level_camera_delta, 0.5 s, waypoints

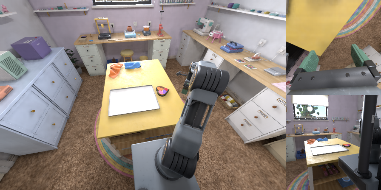R 346 534 547, 0 100 0, 57 0 82, 94. Base. Camera 701, 0 74 67, 100 0 0

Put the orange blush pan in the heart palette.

done
